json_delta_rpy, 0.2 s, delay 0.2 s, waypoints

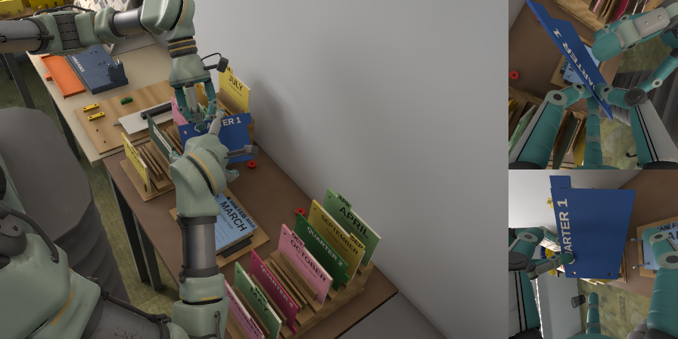R 461 16 247, 50 68 -54, -52 -26 -82, 138, tips 0 -77 147, 67 38 147, -67 39 147. L 479 78 260, -9 -56 -82, -50 -69 53, 0, tips 0 10 145, 5 -3 145, -5 -3 146. Base. Camera 136 -542 870, 43 53 -73, 81 -58 5

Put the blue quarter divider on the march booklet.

{"right": {"position": {"x": 9.8, "y": 17.7, "z": -11.2}, "rotation": {"roll": 0.0, "pitch": 0.2, "yaw": -0.2}, "grip": 0.98, "thumb": {"thumb_x": 0.0, "thumb_y": 0.8, "thumb_z": 0.0}, "index": {"index_x": 0.1, "index_y": 0.0, "index_z": -0.1}, "middle": {"middle_x": -0.3, "middle_y": 0.0, "middle_z": -0.8}}, "left": {"position": {"x": 0.7, "y": -0.6, "z": 0.7}, "grip": 0.21, "thumb": {"thumb_x": 0.0, "thumb_y": -23.9, "thumb_z": -15.8}, "index": {"index_x": -28.6, "index_y": 16.5, "index_z": -25.7}, "middle": {"middle_x": 29.4, "middle_y": 17.4, "middle_z": -26.7}}, "base": {"forward": 0.2, "left": -0.1, "turn_left": 0.0}}
